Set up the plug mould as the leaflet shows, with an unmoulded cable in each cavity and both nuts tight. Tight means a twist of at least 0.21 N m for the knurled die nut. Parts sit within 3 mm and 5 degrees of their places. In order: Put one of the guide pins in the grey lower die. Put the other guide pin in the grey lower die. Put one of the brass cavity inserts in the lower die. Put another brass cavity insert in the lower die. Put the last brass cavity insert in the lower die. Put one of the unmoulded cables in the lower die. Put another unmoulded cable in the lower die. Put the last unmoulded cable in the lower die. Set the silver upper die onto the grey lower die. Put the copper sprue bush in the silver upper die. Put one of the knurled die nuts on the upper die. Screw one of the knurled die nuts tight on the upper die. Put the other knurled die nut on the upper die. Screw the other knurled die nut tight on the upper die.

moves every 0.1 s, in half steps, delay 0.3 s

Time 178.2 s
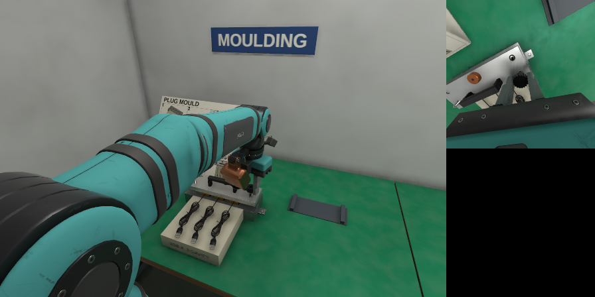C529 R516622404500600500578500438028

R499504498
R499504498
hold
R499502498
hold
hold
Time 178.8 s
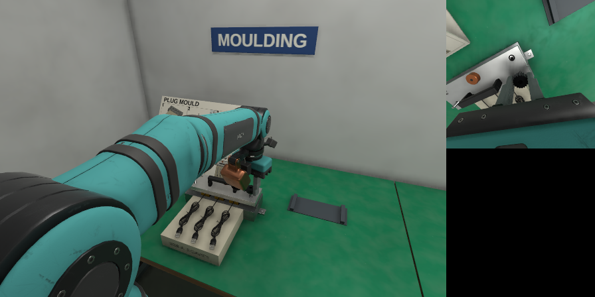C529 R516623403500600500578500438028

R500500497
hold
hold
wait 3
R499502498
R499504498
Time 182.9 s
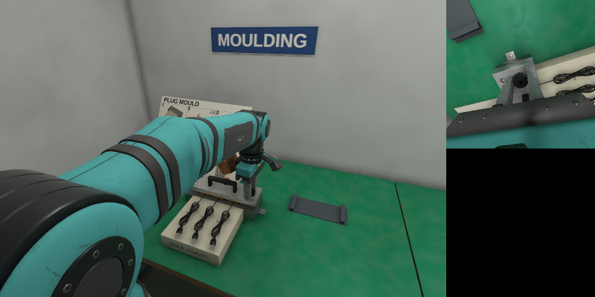C529 R516626404500600500444500417028

R501504498500616500500
R501504498500610500500
R500504498500598500500
R500504498500576500500
R500504498502554500500
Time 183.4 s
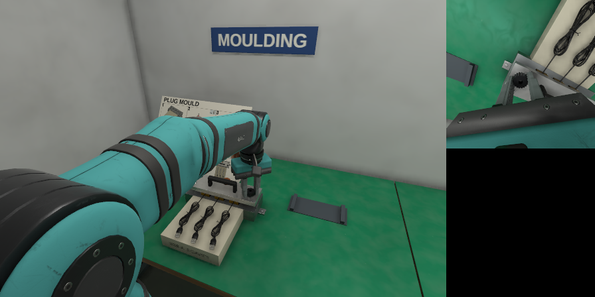C529 R516626404500600500402500480028

R500504498502532500500
hold
R499504498500508500500
hold
hold
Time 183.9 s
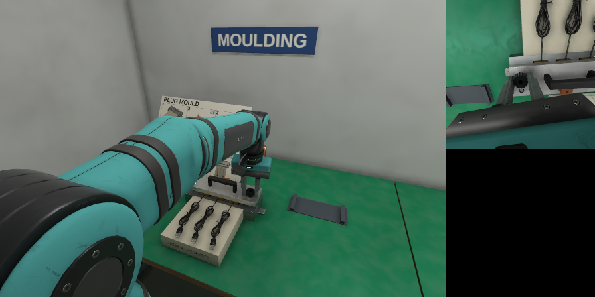C529 R516626404500600500404500528028

hold
R501504497500510500500
R501504497500524500500
R501504497500550500500
R501504497500576500500
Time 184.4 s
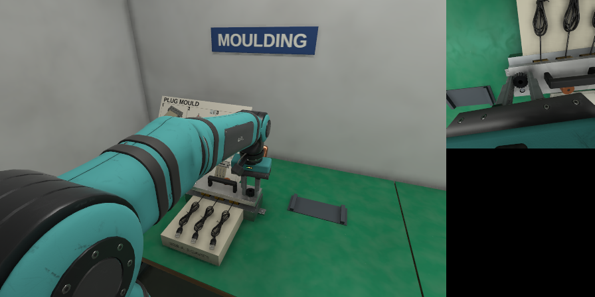C529 R516626404500600500405500532028

R501504497500602500500
R501504497500620500500
R500504497500632500500
R500504497500638500500
R499504497500640500500
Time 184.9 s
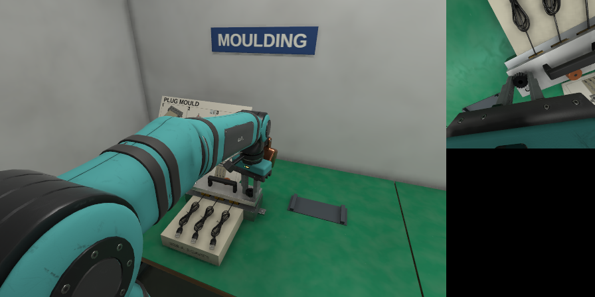C529 R516626404500600500432500573028

R501504498500640500500
R501504496500640500500
R500504496500640500500
R499504496500640500500
R499504496501640502500
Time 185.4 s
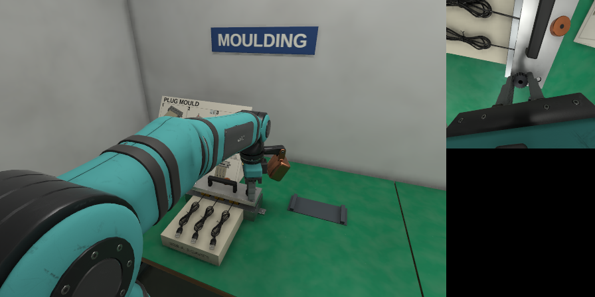C529 R516626404500600500507500600028

R498504497501640502500
R500504497501638501500
R500504497500630500500
R499504497500618500500
R499504497500592500500
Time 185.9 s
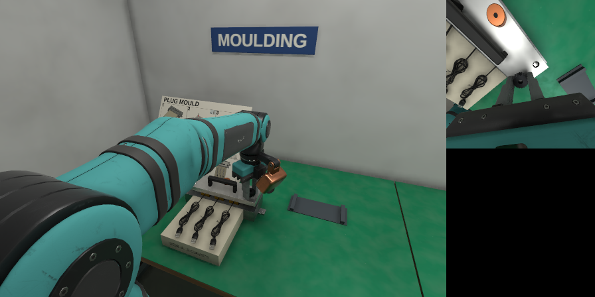C529 R516626403500600501584500554028

R500504498500566500500
R500504498500538500500
R500504498500520500500
hold
hold
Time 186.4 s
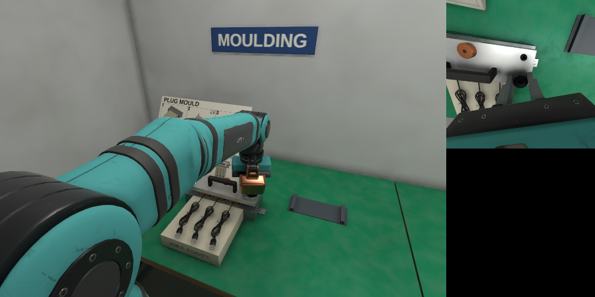C529 R516626403500600500599500489028

hold
hold
R500502498500500500514
R500500500500500500512
hold
hold
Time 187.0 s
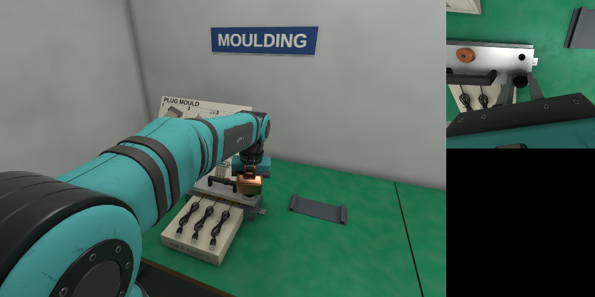C529 R516626403500600500599500486028

hold
R500496498
hold
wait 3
R500498498500490500500
R500498498500476500500
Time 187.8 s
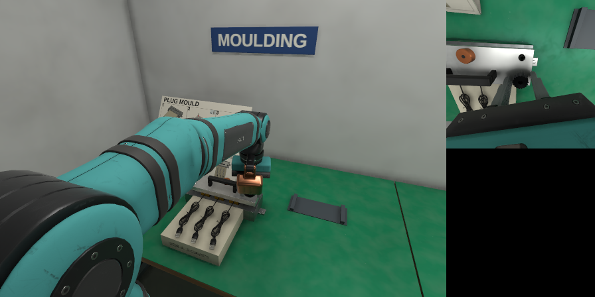C529 R516626404500600500599500486040

R500498498500448500500
R500498498500422500500
R500498498500394500500
R498498498500374500500
R498498500500362500500
R498498499500358500500
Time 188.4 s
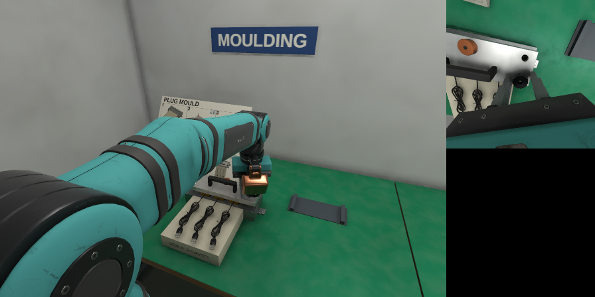C529 R516626404500600500600500507040

R500498500500356500500
R500498497501356499500
R500498497502356499500
R499498498502354499500
R500498498500354500500
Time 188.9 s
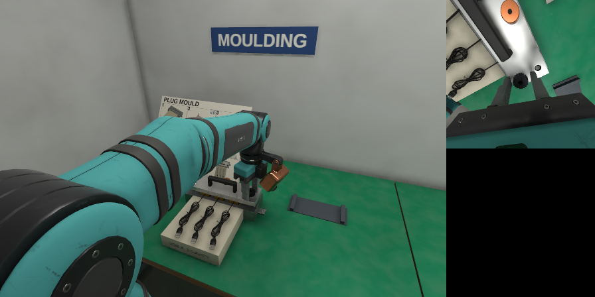C529 R516626404500600500550500587040

R500498498500354498500
R498498498500356498500
R499498497500356500500
R499498497500356500500
R499498499500354500500
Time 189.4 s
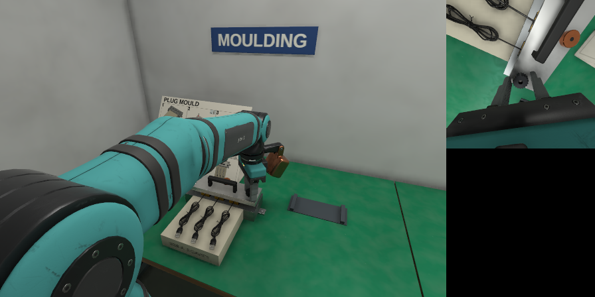C529 R516626404500600500457500590040

R499498498500354500500
R499498498500354500500
R499498498500356500500
R500498498500356500500
R500498498500356500500
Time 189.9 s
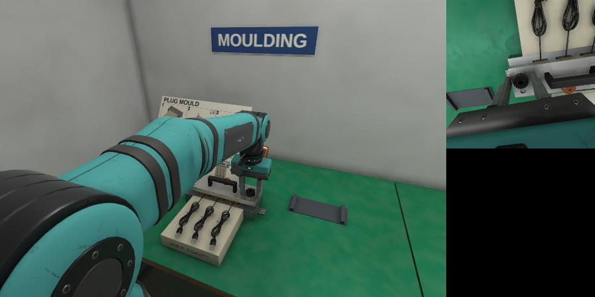C529 R516626404500600500403500525040

R501498498500354500500
R500498500500354500500
R498498499500354500500
R499498498500354500500
R499498498500356500500
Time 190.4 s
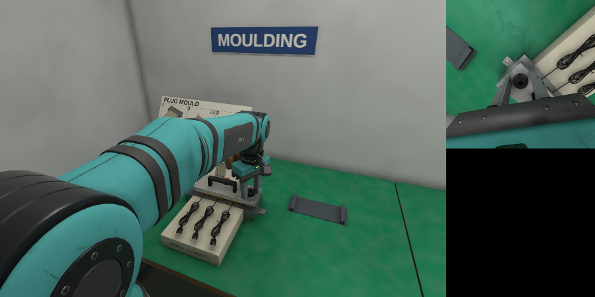C529 R516626404501600500424501435040

R499498498500356500500
R500498498500356500500
R500498498498366500500
R501498498498380499500
R501498498498406499500
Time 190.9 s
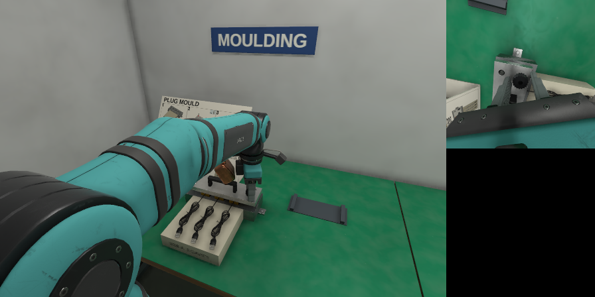C529 R516627404500600501511501401040

R500498500500432500500
R499498499500460500500
hold
hold
hold
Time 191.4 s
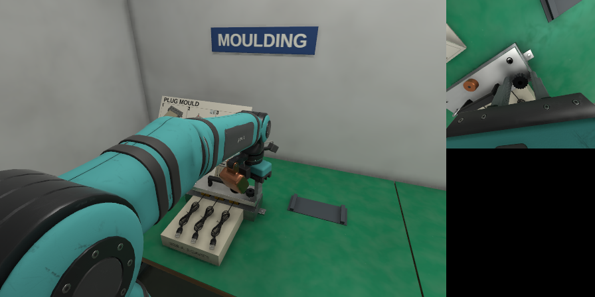C529 R516626404500600500576500435040

hold
hold
R500498497502500499495
hold
R499498498500500500495
hold
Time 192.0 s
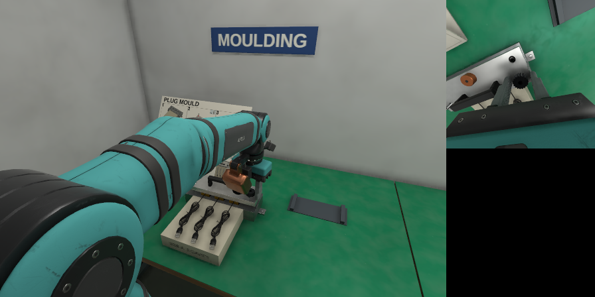C529 R516627404500600500582500442036

R500498500500500500495
hold
R500498497500500500495
hold
hold
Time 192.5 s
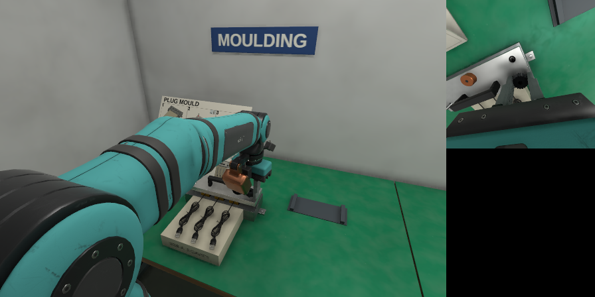C529 R516627404500600500582500442028

hold
R500498497500512500500
R500498497500526500500
R500496497500552500500
R502496499500580500500
R501496499500608500500
R501498499500628500500
R501498498500638500500
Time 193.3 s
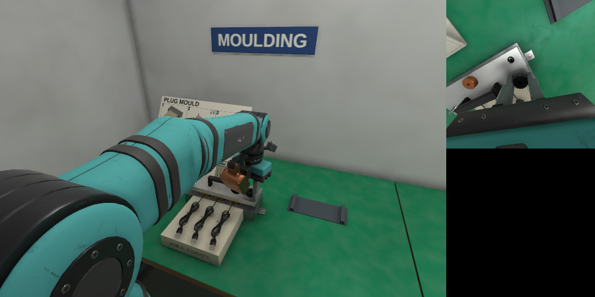C529 R516627404500600500575500434028

R501498498502644501500
R500498498502646500500
R500498498502648500500
R500498498500648500500
R501498497500648500500
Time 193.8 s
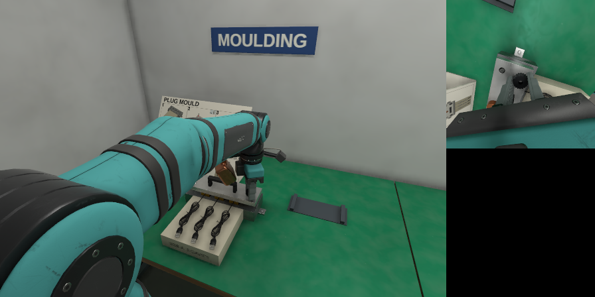C529 R516627404500600500495500400028

R501498497500648500500
R500498497501648499500
R501498498500648500500
R501498498500646500500
R500498498500646500500
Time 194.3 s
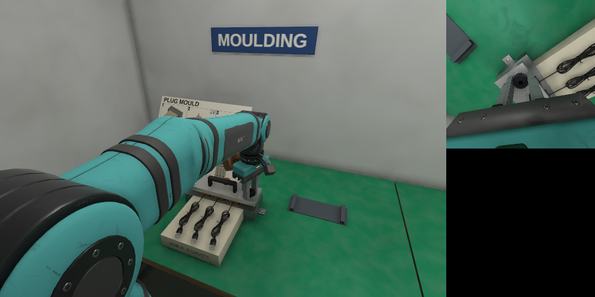C529 R516627404500600500420500441028

R500498498500646500500
R500498498500646500500
R501498497500648500500
R501498497500648500500
R500498497500648500500
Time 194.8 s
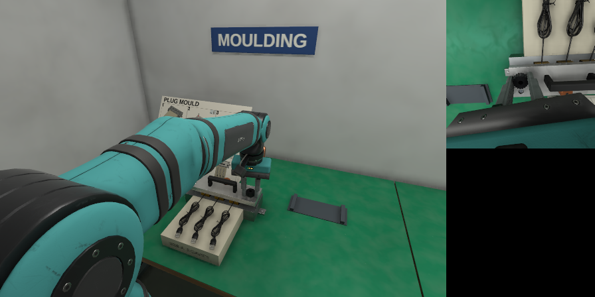C529 R516627404500600500409500542028

R500498497500646500500
R501498498500646500500
R500498498500646500500
R500498498500646500500
R500498498500646500500
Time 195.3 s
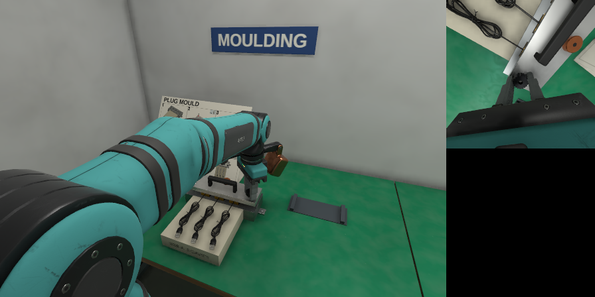C529 R516627404500600500475500597028

R499498498500646500500
R499498498500648500500
R500498497500646500500
R501498498500636500500
R501498498500622500500
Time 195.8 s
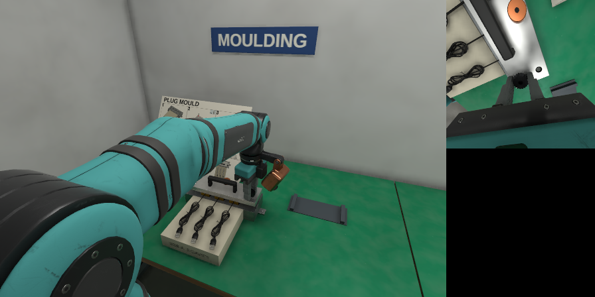C529 R516627404500600500566500575028

R501498498500594500500
R500498498500568500500
R500498498500540500500
hold
hold
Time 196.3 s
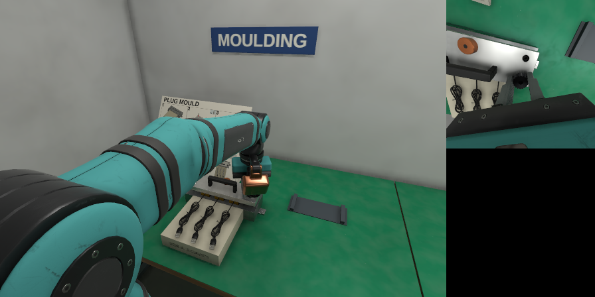C529 R516627404500600500600500497028

hold
hold
hold
R500498498500500500515
R500498498500500500512
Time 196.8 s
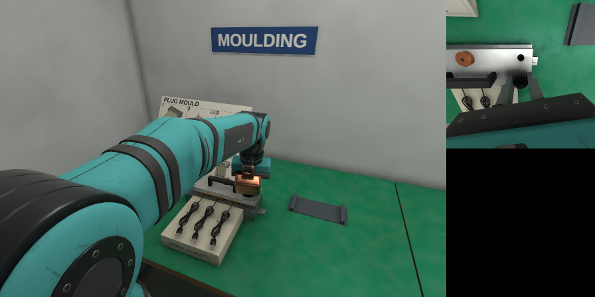C529 R516627404500600500598500480028

hold
hold
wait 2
R500498498502490500500
R500498498502474500500
R500496498500448500500
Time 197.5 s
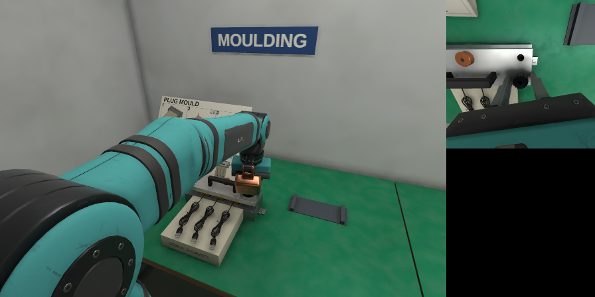C529 R516627403500600500598500480040

R500496498500420500500
R500498500500394500500
R500498498500374500500
R500498498500362500500
R501498498501356498500
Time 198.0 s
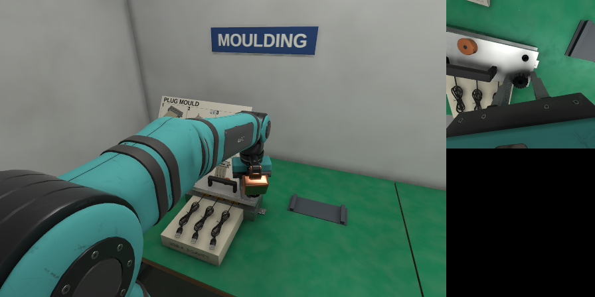C529 R516627403500600500600500509040

R498498499501354498500
R498498499501354498500
R499498498500354500500
R499498498500354500500
R499498498500354500500
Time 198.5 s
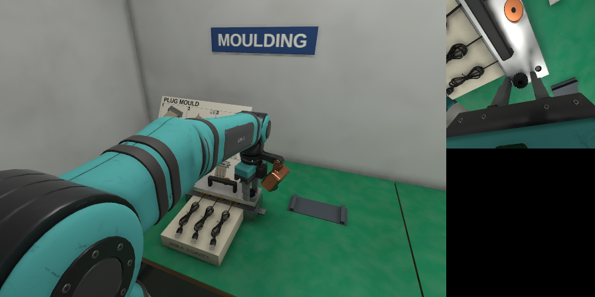C529 R516627404500600500554500584040

R500498498500354500500
R500498498500354500500
R501498498501352498500
R499498497501352498500
R498498499500352500500
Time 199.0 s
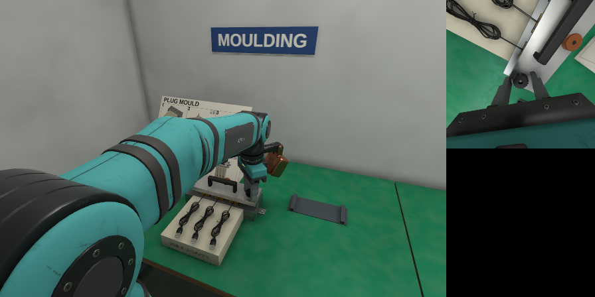C529 R516627404500600500460500592040

R499498498500354500500
R499498498500354500500
R499498498500354500500
R500498498500354500500
R500498498500354500500
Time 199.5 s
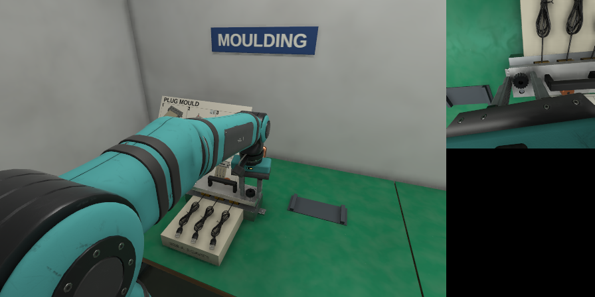C529 R516627404501600500402501518040

R501498498500354500500
R499498497500354500500
R498498499500354500500
R499498498500354500500
R499498498498354501500
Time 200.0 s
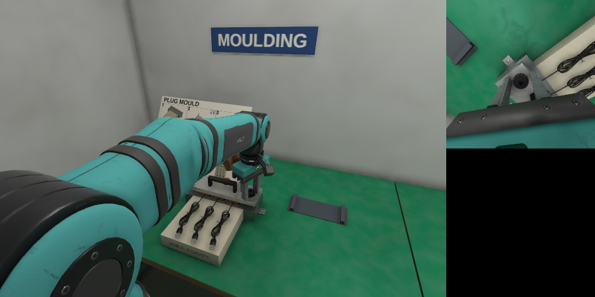C529 R516627404501600500430501429040

R499498498498354501500
R500498498500354500500
R500498498500364500500
R501498498500378500500
R500498500500406500500
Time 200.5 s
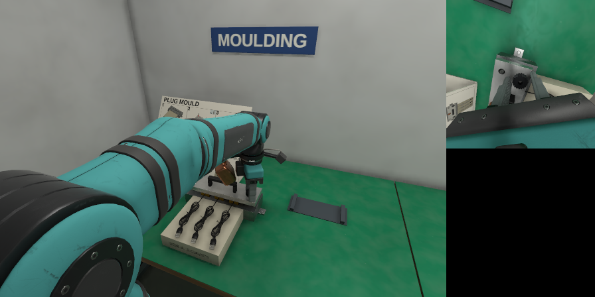C529 R516627404500600500529500404040

R500498500500432500500
R499498499500460500500
hold
hold
hold
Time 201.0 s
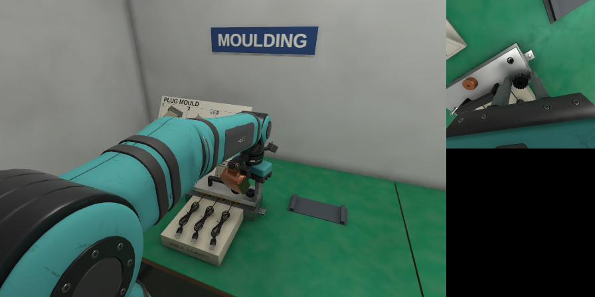C529 R516627404499600501578501438040

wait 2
R500496497502500499495
hold
R499498498500500500495
R499498498
R499498498500500500495
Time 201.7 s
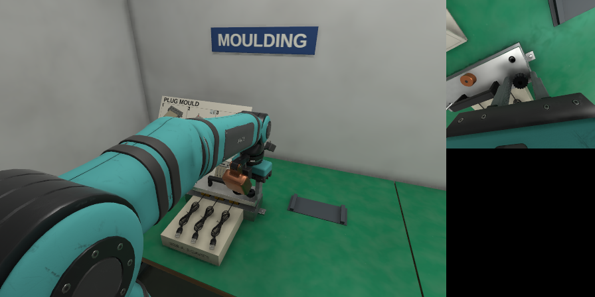C529 R516627403500600501582501442035

hold
hold
hold
R502498499500500500495
hold
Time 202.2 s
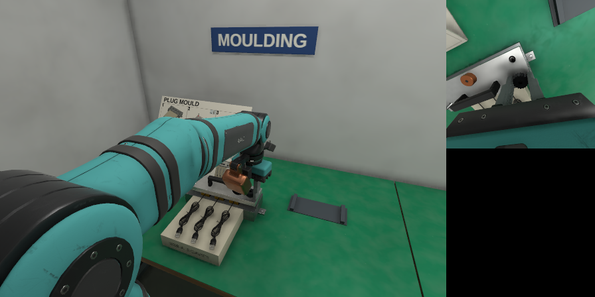C529 R516627404500600501582501442028

hold
R502498499500512500500
R502498499500526500500
R502498499500552500500
R502498499500580500500
R501498499500608500500
R501498499500626500500
R501498498500638500500
R501498498500644500500
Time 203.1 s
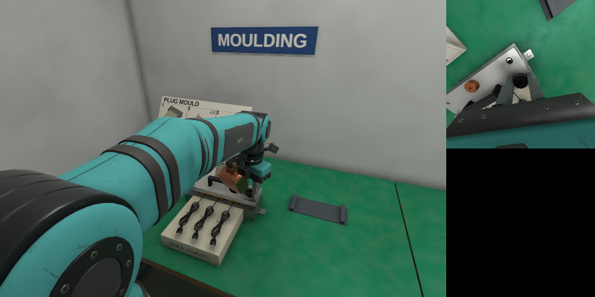C529 R516627404500600500567501426028

R500498498500648500500
R500498498500648500500
R502498498500648500500
R501498497500648500500
R501498497500648500500
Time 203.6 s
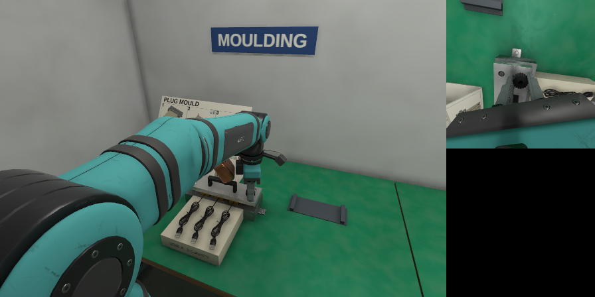C529 R516627404500600500485500401028

R500498497500648500500
R501498498500648500500
R501498498500648500500
R500498498500646500500
R500498498500646498500
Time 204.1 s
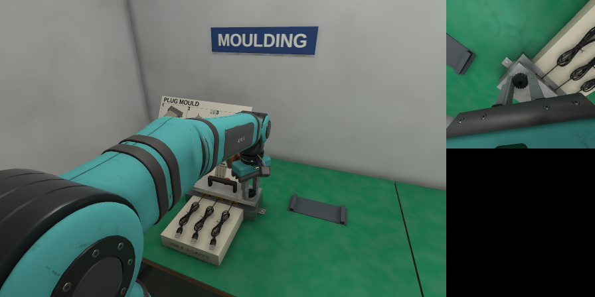C529 R516627404500600500410500457028

R500498498500646498500
R501498497500646500500
R501498497500646500500
R501498499500648500500
R501498498500648500500
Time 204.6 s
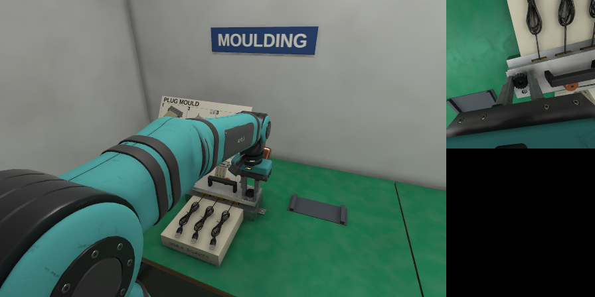C529 R516627404500600500419500559028

R501498498500648500500
R500498498500646500500
R500498498500646500500
R500498498500646500505
R499498498500646500500
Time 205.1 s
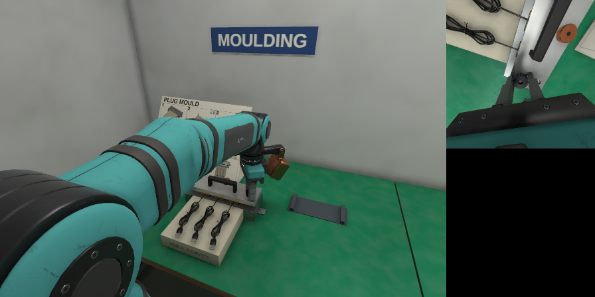C529 R516627404500600500505500600028

R501498497500646500500
R500498497500644500500
R500498497500636500500
R501498498500622500500
R501498498500596500500
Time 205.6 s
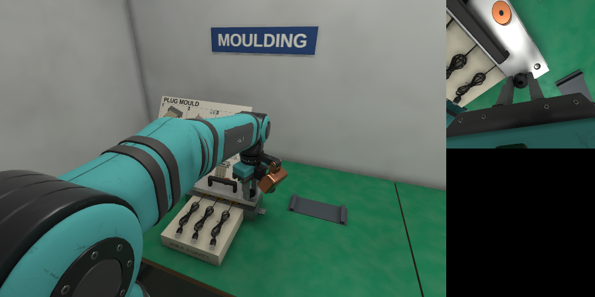C529 R516627404500600500580500561028

R500498498500568500500
R500498498500540500500
hold
hold
hold
